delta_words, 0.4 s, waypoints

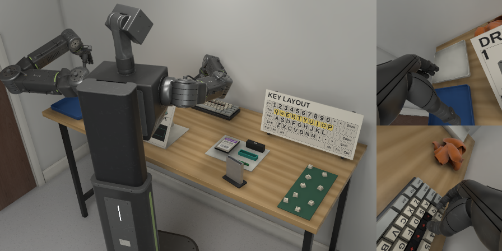R 7 1039 1916, 10 99 -8, -78 13 61, 16, tips 13 20 105, 13 60 105, 5 37 62, -8 33 55, -18 33 49. L -517 820 1823, 0 100 0, -12 0 -99, 81, tips 13 10 103, 18 -89 104, 3 -90 105, -11 -90 102, -24 -88 86. Base. Camera 1096, -2 54 84, 100 5 0

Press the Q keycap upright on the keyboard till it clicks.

R right 10 up 4 near 9 tipnear 1 close 1t500500500i500499500m500500500r500500500l500500500 L right 0
